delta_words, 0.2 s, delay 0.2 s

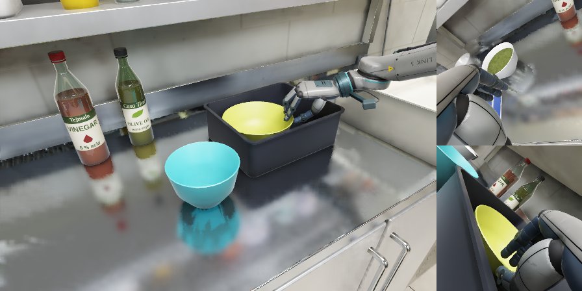R 184 354 647, -45 88 15, -89 -46 4, 10, tips 15 35 120, 20 62 123, 3 59 121, -13 62 120, -28 66 108. L -231 164 77, 0 100 0, 80 0 -60, 93, tips 15 10 122, 21 -103 119, 4 -105 123, -13 -106 119, -28 -102 98. Camera 442, -3 56 83, 100 5 0

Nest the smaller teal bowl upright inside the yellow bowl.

R left 19 up 75 near 37 tipnear 1 cw 5 tipright 1 open 10t500495502i501503500m500506502r500505499l500504500 L near 1
